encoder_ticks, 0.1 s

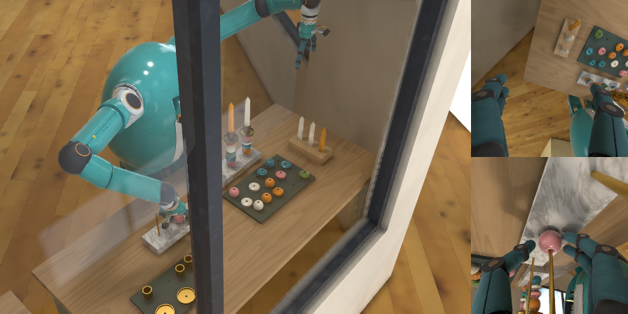R joints 57 102 -83 126 110 -44 -170, 259 -317 60, -9 42 -91, -98 -21 0, 44, tips 0 -31 146, 12 30 146, -12 30 147. L joints 94 81 -52 89 -76 115 -55, 445 367 394, 0 0 -100, 0 -100 0, 126, tips 0 75 145, 12 -74 147, -12 -74 147. Torso joints 479. Base. Camera 963 -1331 1432, -32 67 -67, 90 44 1
2696,3203,1102,3486,3297,1549,110,44,0,-31,146,12,30,146,-12,30,147,3116,2969,1459,3060,1180,3358,1417,126,0,75,145,12,-74,147,-12,-74,147,479,0,0,2048

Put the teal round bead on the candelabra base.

2709,3223,1117,3498,3317,1528,110,44,0,-31,146,12,30,146,-12,30,147,3115,2969,1459,3060,1180,3358,1416,126,0,75,145,12,-74,147,-12,-74,147,479,0,0,2048
